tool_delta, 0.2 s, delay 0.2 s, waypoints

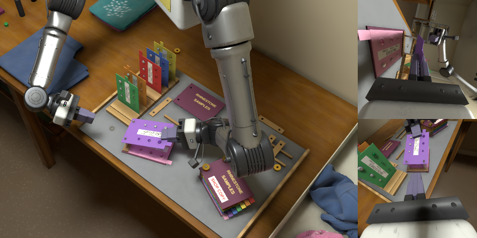R -277 1236 891, 92 37 -13, -14 0 -99, 0. L -40 1270 847, -97 22 7, -21 -98 7, 1. Base. Camera 2185, 0 81 58, 100 0 0

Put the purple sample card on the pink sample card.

R500500500 L497479510516500504499 B500500500
